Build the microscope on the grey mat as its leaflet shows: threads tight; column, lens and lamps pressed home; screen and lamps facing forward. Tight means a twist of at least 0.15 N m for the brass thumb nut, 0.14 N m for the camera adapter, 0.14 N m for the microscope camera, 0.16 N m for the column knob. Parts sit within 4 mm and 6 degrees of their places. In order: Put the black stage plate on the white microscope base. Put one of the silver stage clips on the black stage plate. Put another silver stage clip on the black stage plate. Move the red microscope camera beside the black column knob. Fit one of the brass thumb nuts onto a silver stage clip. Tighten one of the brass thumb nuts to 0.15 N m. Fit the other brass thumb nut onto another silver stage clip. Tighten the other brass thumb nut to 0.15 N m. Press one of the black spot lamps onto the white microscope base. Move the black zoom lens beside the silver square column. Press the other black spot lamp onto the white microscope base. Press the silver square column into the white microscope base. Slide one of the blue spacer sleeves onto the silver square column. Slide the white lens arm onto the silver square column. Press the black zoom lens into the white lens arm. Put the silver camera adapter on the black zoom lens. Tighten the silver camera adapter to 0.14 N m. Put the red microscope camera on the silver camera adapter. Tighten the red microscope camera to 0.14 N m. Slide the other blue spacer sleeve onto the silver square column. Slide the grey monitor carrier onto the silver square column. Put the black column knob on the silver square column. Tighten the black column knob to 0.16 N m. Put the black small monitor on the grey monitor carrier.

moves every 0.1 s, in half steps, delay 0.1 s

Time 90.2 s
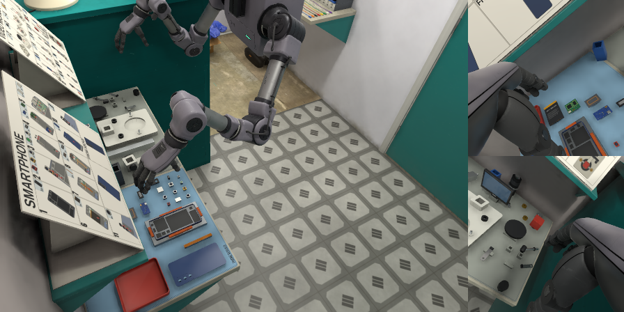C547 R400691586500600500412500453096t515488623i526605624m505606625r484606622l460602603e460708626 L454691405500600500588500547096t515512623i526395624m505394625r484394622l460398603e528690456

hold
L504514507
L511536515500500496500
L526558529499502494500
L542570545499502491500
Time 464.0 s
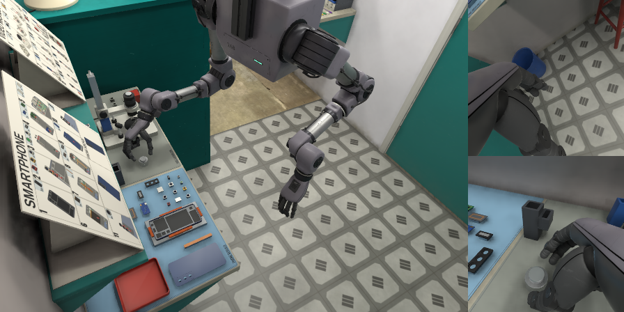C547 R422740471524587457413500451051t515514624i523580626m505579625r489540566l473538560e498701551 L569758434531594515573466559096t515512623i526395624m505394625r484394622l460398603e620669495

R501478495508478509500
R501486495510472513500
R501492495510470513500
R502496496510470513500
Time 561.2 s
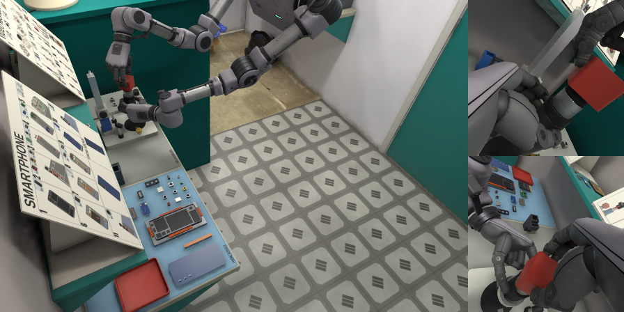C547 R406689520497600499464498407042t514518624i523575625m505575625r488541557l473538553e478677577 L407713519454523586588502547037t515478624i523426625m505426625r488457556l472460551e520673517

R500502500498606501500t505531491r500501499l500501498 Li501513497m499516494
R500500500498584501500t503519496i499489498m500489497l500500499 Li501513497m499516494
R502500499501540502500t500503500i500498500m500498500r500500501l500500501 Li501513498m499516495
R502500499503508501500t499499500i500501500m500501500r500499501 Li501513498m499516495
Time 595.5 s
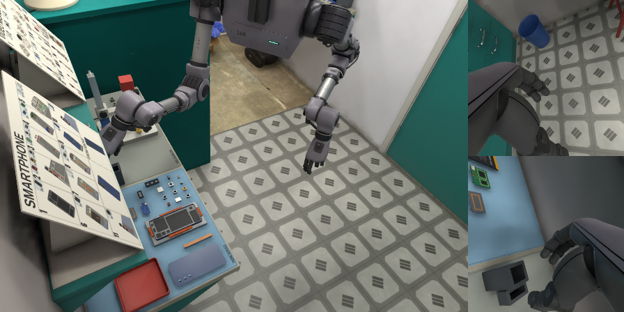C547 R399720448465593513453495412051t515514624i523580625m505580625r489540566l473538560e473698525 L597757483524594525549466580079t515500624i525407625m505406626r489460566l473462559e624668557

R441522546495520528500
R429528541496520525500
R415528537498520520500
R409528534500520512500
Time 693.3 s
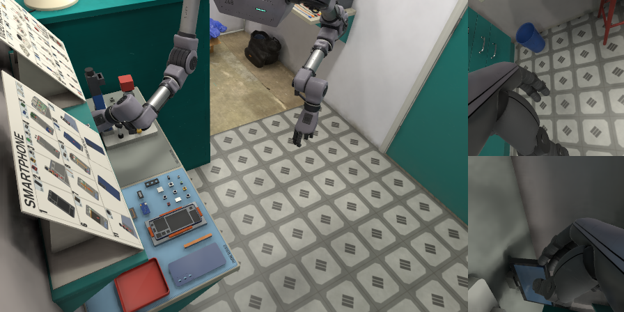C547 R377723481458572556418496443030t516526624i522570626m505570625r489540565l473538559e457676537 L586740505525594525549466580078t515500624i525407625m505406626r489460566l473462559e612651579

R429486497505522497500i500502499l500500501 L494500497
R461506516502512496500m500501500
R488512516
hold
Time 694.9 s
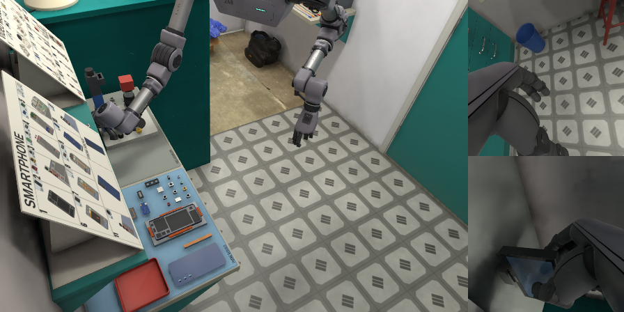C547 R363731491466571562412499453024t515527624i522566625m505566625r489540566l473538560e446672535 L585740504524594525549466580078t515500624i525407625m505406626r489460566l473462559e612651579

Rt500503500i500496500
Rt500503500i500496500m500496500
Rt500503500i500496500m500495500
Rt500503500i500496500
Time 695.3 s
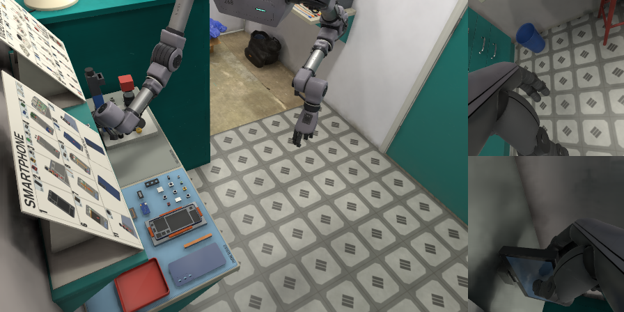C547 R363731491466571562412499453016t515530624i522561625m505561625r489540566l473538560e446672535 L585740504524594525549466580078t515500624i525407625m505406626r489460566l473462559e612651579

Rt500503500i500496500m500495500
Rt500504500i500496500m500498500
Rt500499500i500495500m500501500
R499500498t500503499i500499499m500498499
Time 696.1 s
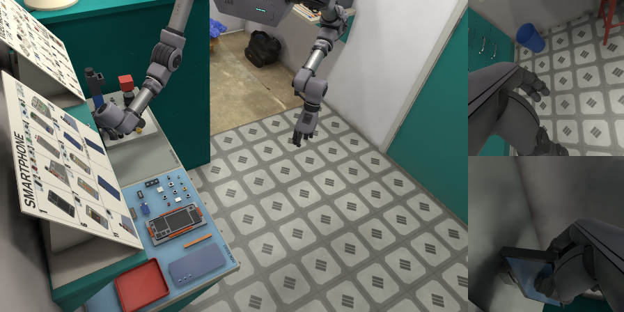C547 R363731491466571562412499453008t515534624i521557625m505557625r489540563l473538557e446671535 L585740504524594525549466580078t515500624i525407625m505406626r489460566l473462559e612651579

Rm500485493r500500497l500500498
R500496500i499485494l500500498
R500490500r500500497l500500498
R499484498
R501478497500500500500m500485492r500501497l500501498
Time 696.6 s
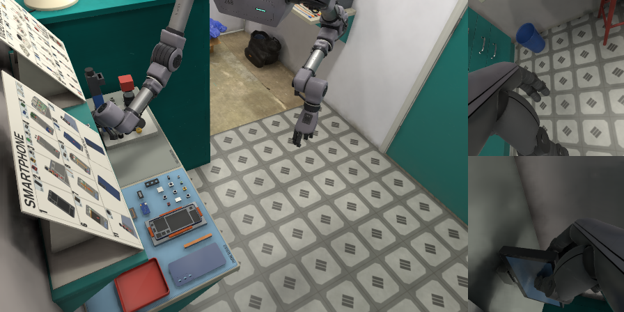C547 R363730491466571562412500452008t515534624i521558625m505557625r489540560l473538555e446672535 L586740505524594525549466580078t515500624i525407625m505406626r489460566l473462559e612651579

R501476497
R499474498
R499472498t503528488r500501498l500501498
R500472500
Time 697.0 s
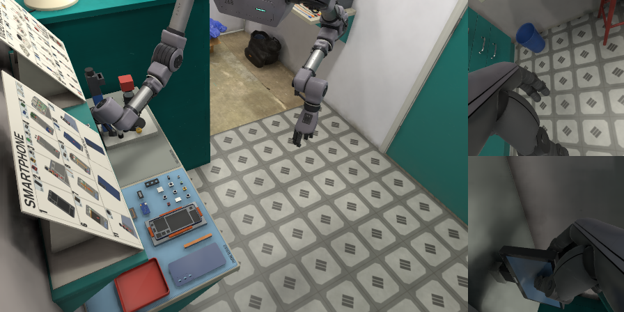C547 R363725490466571562412499452008t515534624i521558625m505557625r488541557l473539553e446673537 L586740504524594525549466580078t515500624i525407625m505406626r489460566l473462559e612651579

R500482500
hold
hold
R500500500
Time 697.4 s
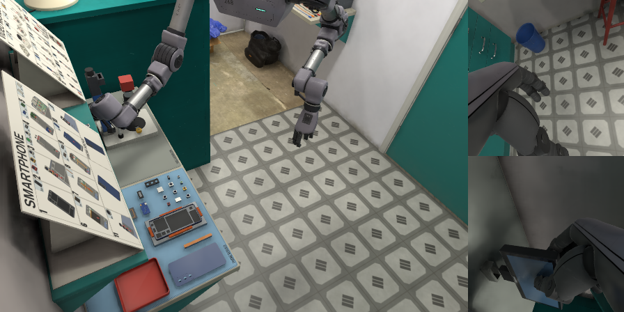C547 R363722490466571562412500452008t515534624i521558625m505557625r488542556l472539551e447673537 L586740504524594525549466580078t515500624i525407625m505406626r489460566l473462559e612651579

hold
R509500488499496498500
R522500469498492497500
R537498451494488494500
R549496437492482493500
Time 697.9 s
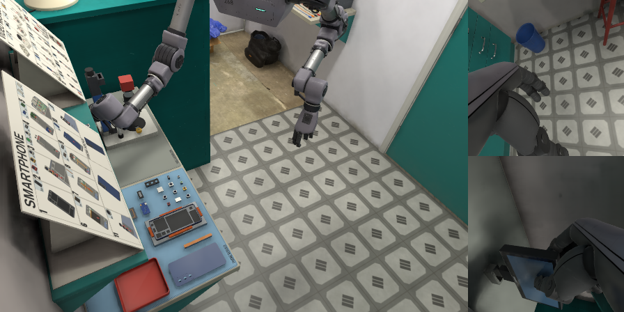C547 R366722486465572560414501449008t515534624i521558625m505557625r488542556l472539551e449673535 L585740505524594525549466580078t515500624i525407625m505406626r489460566l473462559e612651579

R556492433493480495500
R562488432493480495500
R566482442496482493500
R573476454500484493500
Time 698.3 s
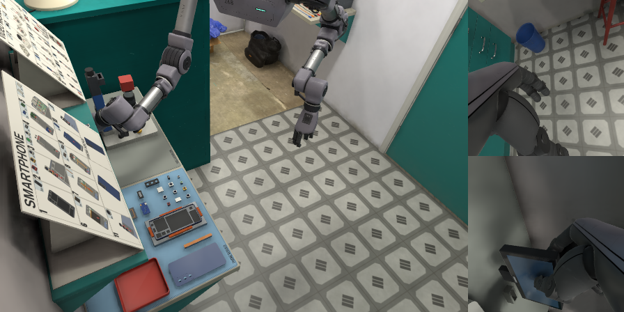C547 R378720471460577550422501437008t515534624i521558625m505557625r488542556l472539551e458673531 L586740504524594525549466580078t515500624i525407625m505406626r489460566l473462559e612651579

R568470486504496491500
R556464525507514489500
R543458547506526487500
R532458548502532487500
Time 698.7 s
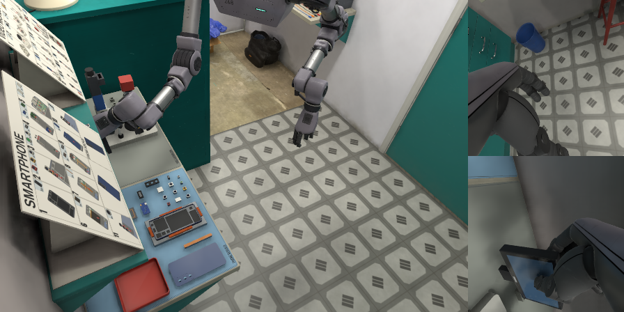C547 R392713471467578553422508438008t515534624i521558625m505557625r488542556l472539551e467674531 L586740504524594525549466580078t515500624i525407625m505406626r489460566l473462559e612651579

R529452543499536487500
R525446539495536487500
R522434534491534489500
R518420531491532492500
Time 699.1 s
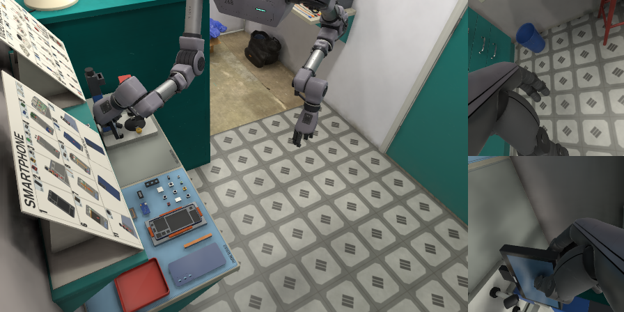C547 R400703481489582556410515459008t515534624i521558625m505557625r488542556l472539551e468674531 L586740504524594525549466580078t515500624i525407625m505406626r489460566l473462559e612651579

R510412529492526498500
R502408527494520501500
R495410528494514506500
R491408528494508510500
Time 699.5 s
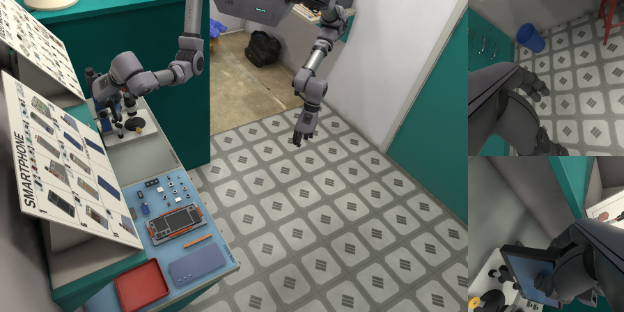C547 R402685487499586551404514474008t515534624i521558625m505557625r488542556l472539551e467673528 L586740504524594525549466580078t515500624i525407625m505406626r489460566l473462559e612651579

R490410531498504513500
R489412534502500515500
R490416538504498516500
R492420542506496515500
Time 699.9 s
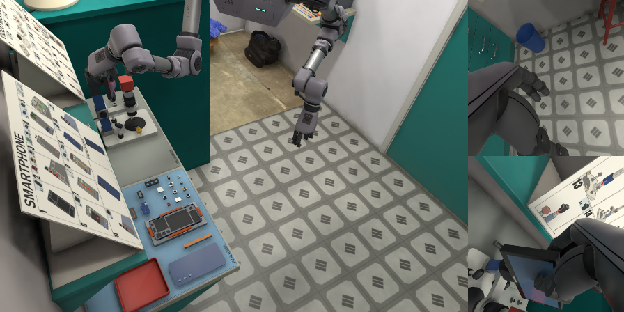C547 R400665494490587549403503475008t515534624i521558625m505557625r488542556l472539551e465671526 L586740504524594525549466580078t515500624i525407625m505406626r489460566l473462559e612651579

R492426546512490516500
R494430550518486515500
R494446545523482512500
R487466533526480508500
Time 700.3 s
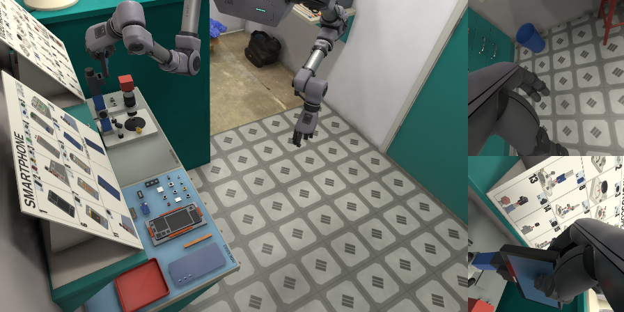C547 R398649504476580555406495467008t515534624i521558625m505557625r488542556l472539551e464671526 L586740504524594525549466580078t515500624i525407625m505406626r489460566l473462559e612651579

R475498512525478504500
R462528490524476498500
R467542482516482496500
R480538486505490497500
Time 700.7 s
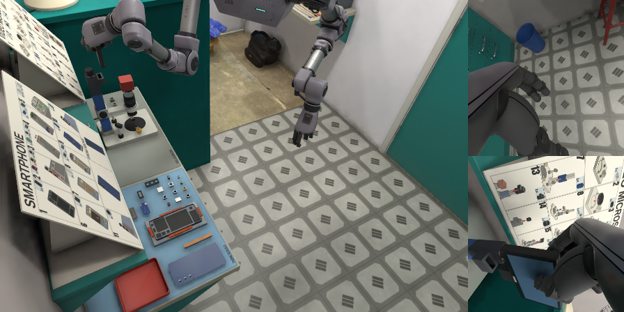C547 R391650506465569564413502451008t515534624i521558625m505557625r488542556l472539551e461673530 L585740504524594525549466580078t515500624i525407625m505406626r489460566l473462559e612651579

R492526493t503527488m500484491r500501500l500501499
R498510497
hold
hold
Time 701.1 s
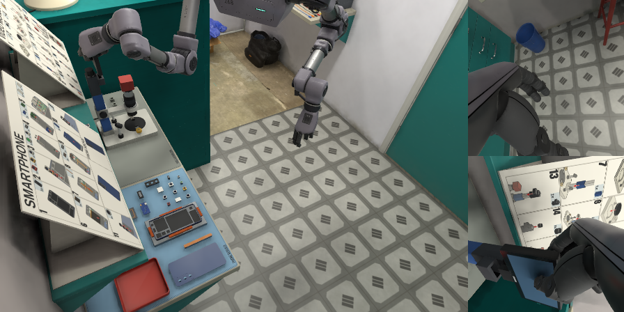C547 R389655505464568564414503448008t515534624i521558625m505557625r488543556l472540551e461674532 L586740504524594525549466580078t515500624i525407625m505406626r489460566l473462559e612651579

R501510502501500502500
R502520503502500503500
R504516502502500503500
R500506500
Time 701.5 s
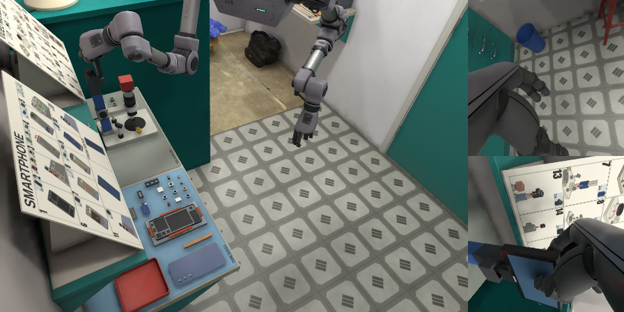C547 R390658505463567564414502448008t515534624i521558625m505557625r488543556l472540550e463675534 L586740505524594525549466580078t515500624i525407625m505406626r489460566l473462559e612651579

hold
hold
hold
hold
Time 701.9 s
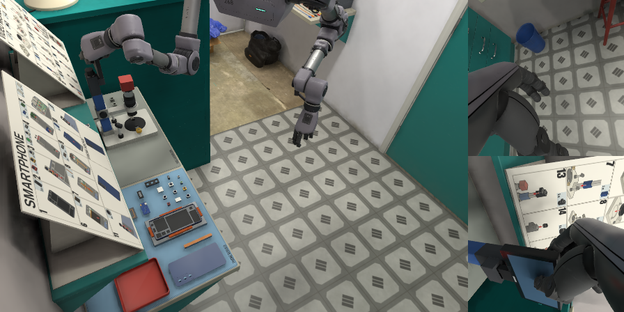C547 R389658505463567564414502448008t515534624i521558625m505557625r488543556l472540550e463676534 L586740504524594525549466580078t515500624i525407625m505406626r489460566l473462559e612651579

R502500499
R502502499
R502504499
R500506500
R500508500
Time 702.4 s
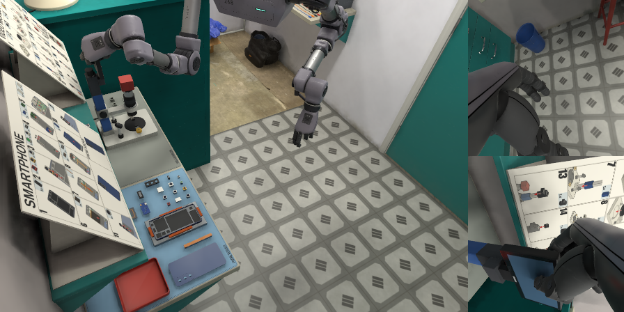C547 R390659505463567564414501448008t515534624i521558625m505557625r488543556l472540550e463676535 L586740504524594525549466580078t515500624i525407625m505406626r489460566l473462559e612651579

R500508500
R500498500
hold
hold
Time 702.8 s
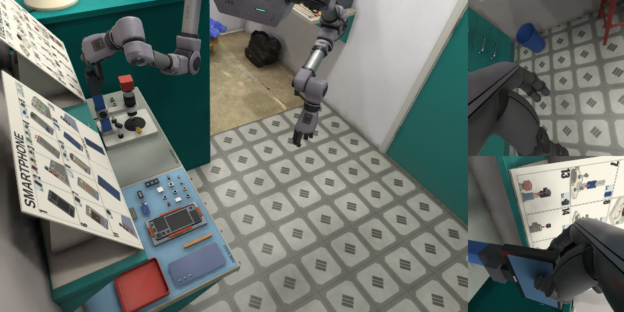C547 R390659505463567564414501448008t515534624i521558625m505557625r488543556l472540550e464676535 L585740504524594525549466580078t515500624i525407625m505406626r489460566l473462559e612651579

R500498500
hold
hold
R497492499
R497488499
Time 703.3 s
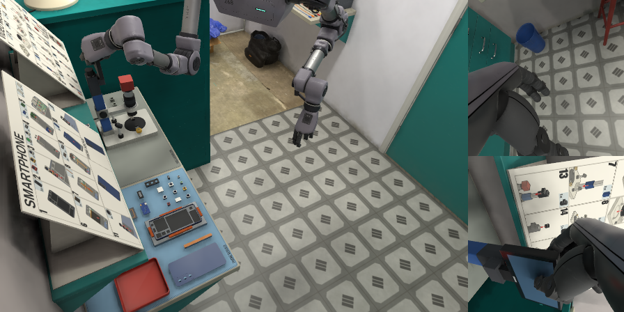C547 R390659505463567564414502448008t515534624i521558625m505557625r488543556l472540550e463676534 L586740504524594525549466580078t515500624i525407625m505406626r489460566l473462559e612651579

hold
hold
hold
R500500500
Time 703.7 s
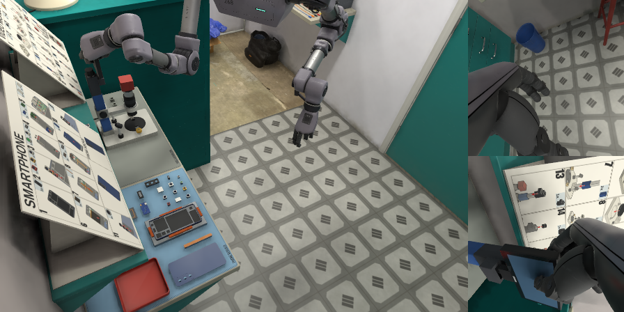C547 R389657505463567564414502448008t515534624i521558625m505557625r488543556l472540550e463675534 L585740504524594525549466580078t515500624i525407625m505406626r489460566l473462559e612651579

hold
R501500502
R501502502
hold
R500502500
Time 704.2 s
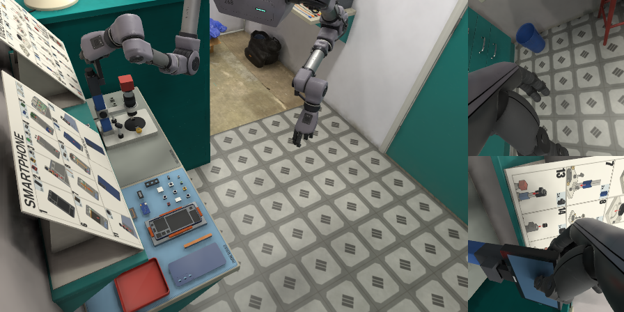C547 R389658505463567564414502448008t515534624i521558625m505557625r488543556l472540550e463676534 L586740504524594525549466580078t515500624i525407625m505406626r489460566l473462559e612651579

hold
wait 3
R501500497
R501502497
R500504500
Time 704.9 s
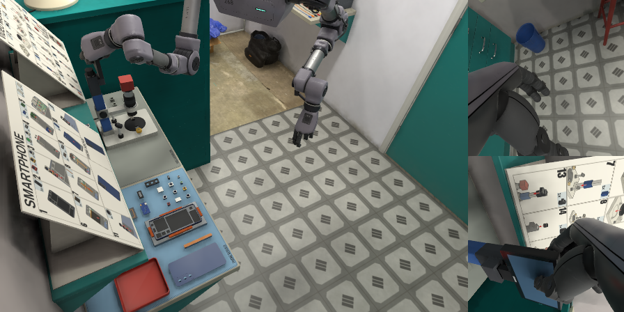C547 R389658505463567564414502448008t515534624i521558625m505557625r488543556l472540550e463676534 L585740504524594525549466580078t515500624i525407625m505406626r489460566l473462559e612651579

R500506500
R500506500
R500508500
R500510500
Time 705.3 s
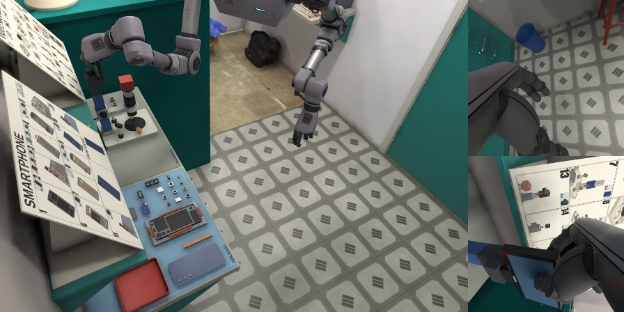C547 R390660505463567564414502448008t515534624i521558625m505557625r488543556l472540550e464676535 L586740504524594525549466580078t515500624i525407625m505406626r489460566l473462559e612651579

R500510500
R499510498
R499510498t502527489
R500510500
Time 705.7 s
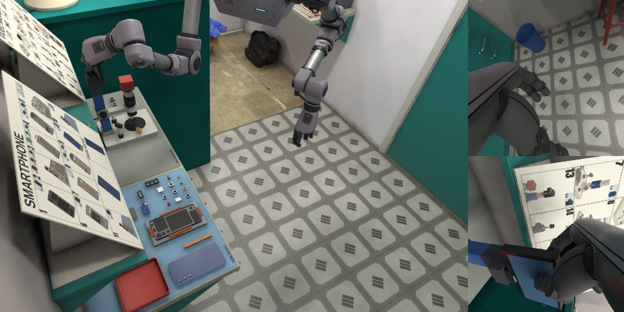C547 R389662505463567564414501448008t515534624i521558625m505557625r488543556l472540550e464677537 L586740504524594525549466580078t515500624i525407625m505406626r489460566l473462559e612651579

R500512500
R500512500
R500508500
hold
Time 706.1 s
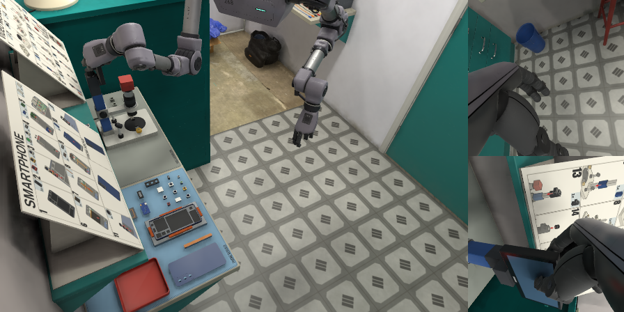C547 R389664505462567564414501448008t515534624i521557625m505557625r488543556l472540550e465677538 L585740504524594525549466580078t515500624i525407625m505406626r489460566l473462559e612651579

R500498500
hold
hold
R500500500
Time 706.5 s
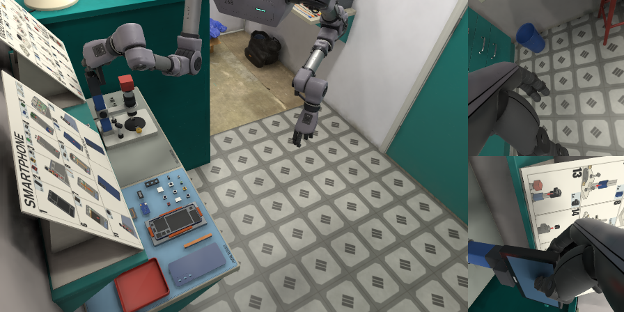C547 R389664505463567564414501448008t514534624i521557625m505557625r488543556l472540550e465677538 L585740504524594525549466580078t515500624i525407625m505406626r489460566l473462559e612651579

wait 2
Rt502517494i499491497m500490495
Rt500503499i500499499m500498499
R502498499t500499500i500501500m500501500
hold
Rt500500499i500501500m500501500
Rt500499500i500501500
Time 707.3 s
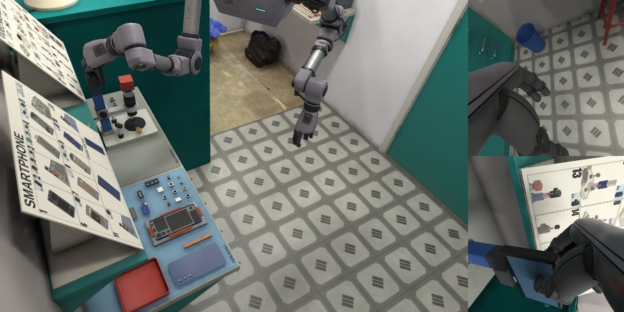C547 R390664505463567564414502448013t515531624i522559625m505559625r488543556l472540550e465677538 L585740504524594525549466580078t515500624i525407625m505406626r489460566l473462559e612651579

R501498497t500497500i500504500m500504500
R501496495t500493500i501508500m500509499r500498504l500498504
R506490490t500494500m500508500r500497506l500499504
R509482483t500497500r500497507l500499505
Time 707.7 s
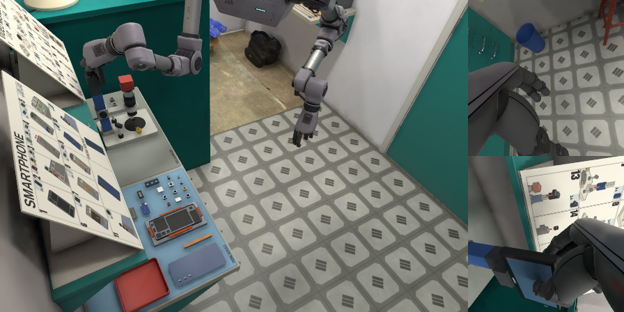C547 R390663503462567564414501448025t515526624i522566625m505566625r488541559l473539553e465677536 L585740504524594525549466580078t515500624i525407625m505406626r489460566l473462559e612651579

R512476477r500499506l500499505
R514476476m500501500r500500504
R510486485l500499503
Rr500500501
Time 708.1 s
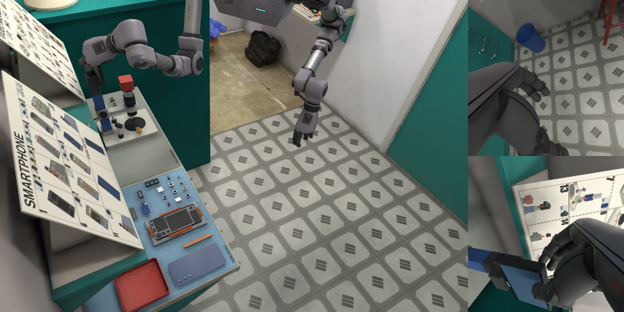C547 R393658499463567564414501448027t515525624i522567625m505568625r489540565l473538558e467674530 L586740504524594525549466580078t515500624i525407625m505406626r489460566l473462559e612651579

Rr500500501l500500501
hold
R500496500
R500480500
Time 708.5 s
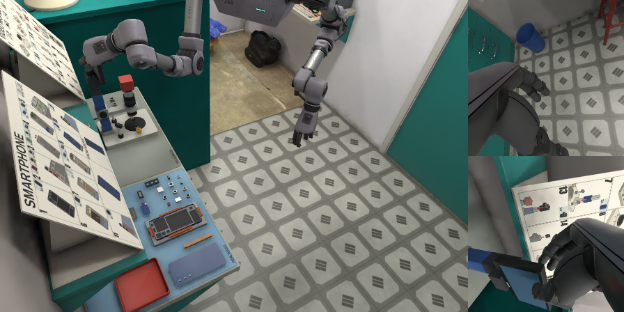C547 R393658499463567564414502448027t515525624i522567625m505568625r489540566l473538559e467674530 L585740504524594525549466580078t515500624i525407625m505406626r489460566l473462559e612651579

R498460501
R492442509497500506500
R483430519495498512500
R477428529492498518500
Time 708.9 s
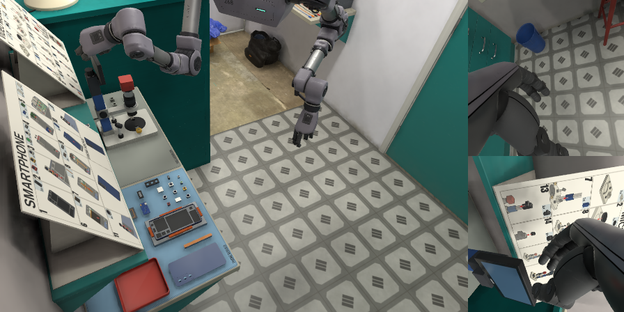C547 R391646501459567562415497448027t515525624i522567625m505568625r489540566l473538559e464671526 L586740504524594525549466580078t515500624i525407625m505406626r489460566l473462559e612651579

R476430535491498524500
R478430542493498527500
R483432542494500526500
R488448532495500519500
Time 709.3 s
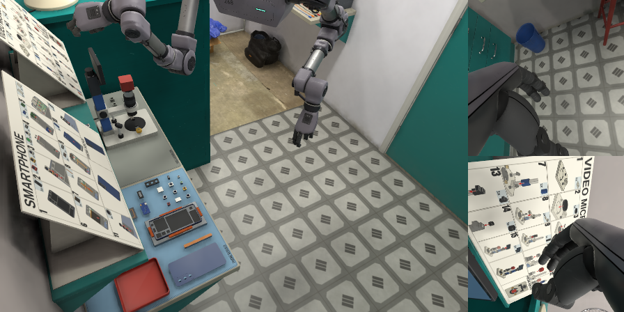C547 R386631509447562558418478448027t515525624i522567625m505568625r489540566l473538559e458671527 L585740505524594525549466580078t515500624i525407625m505406626r489460566l473462559e612651579

R492464523496500514500
R496482514498500508500
hold
hold
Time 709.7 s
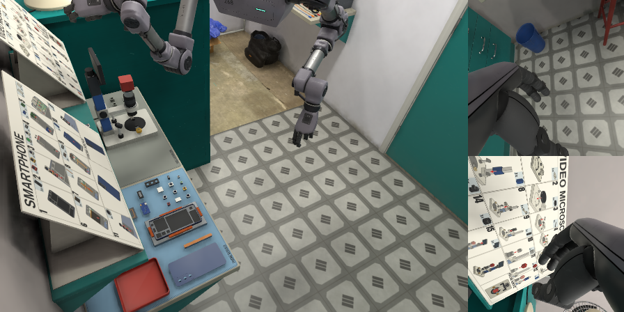C547 R384626513442559556420471448027t515526624i522567625m505568625r489540566l473538559e456671528 L585740504524594525549466580078t515500624i525407625m505406626r489460566l473462559e612651579

hold
hold
hold
hold
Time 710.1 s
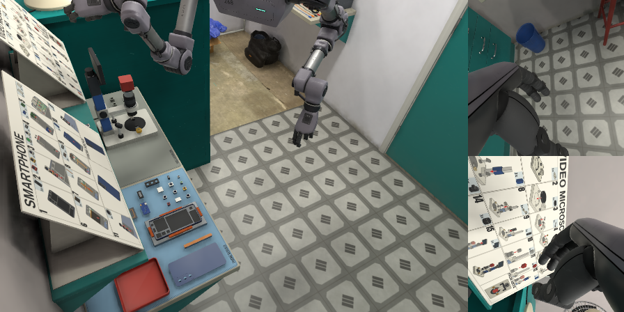C547 R384626512442559556420471448027t515526624i522567625m505568625r489540566l473538559e456671528 L585740504524594525549466580078t515500624i525407625m505406626r489460566l473462559e612651579

hold
hold
hold
hold
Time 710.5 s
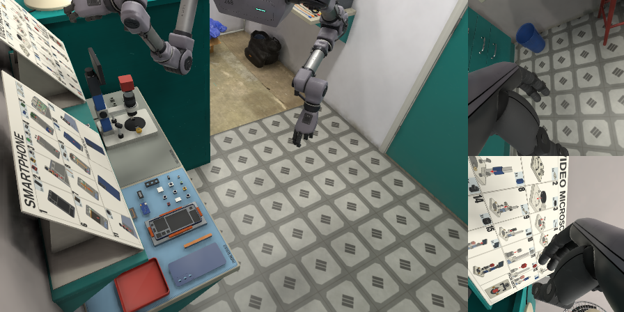C547 R384626512442559556420471448027t515526624i522567625m505568625r489540566l473538559e456671528 L585740504524594525549466580078t515500624i525407625m505406626r489460566l473462559e612651579

done
